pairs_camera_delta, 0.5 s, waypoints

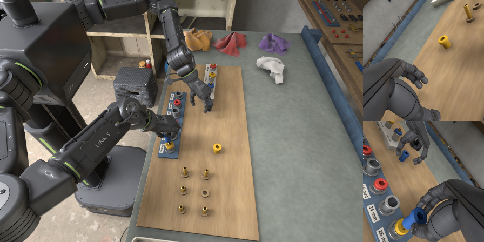R -48 42 680, 6 60 80, 92 -34 19, 23, tips 13 22 104, 20 58 106, 5 57 105, -8 34 49, -18 34 44. L 72 -56 804, 5 65 76, -80 -43 42, 46, tips 12 -10 105, 20 -69 106, 5 -69 105, -8 -33 55, -18 -33 50. Base. Camera 1539, -2 -62 -79

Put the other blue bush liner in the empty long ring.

R: position x=+12 y=-32 z=+45 rotation rx=+0.1 ry=+0.7 rz=+0.6 grip=-15 thumb thumb_x=+1 thumb_y=+12 thumb_z=-3 index index_x=-1 index_y=-7 index_z=-2 middle middle_x=+0 middle_y=-5 middle_z=-1 ring ring_x=+0 ring_y=+2 ring_z=-2 little little_x=+0 little_y=+1 little_z=-2 | L: position x=+46 y=-30 z=+34 rotation rx=+0.5 ry=+0.3 rz=-0.9 grip=+1 thumb thumb_x=+0 thumb_y=+0 thumb_z=+0 index index_x=+0 index_y=-1 index_z=+0 middle middle_x=+0 middle_y=+0 middle_z=+0 ring ring_x=+0 ring_y=+0 ring_z=+0 little little_x=+0 little_y=+0 little_z=+0 | base forward=+0 left=+0 turn_left=+0.0
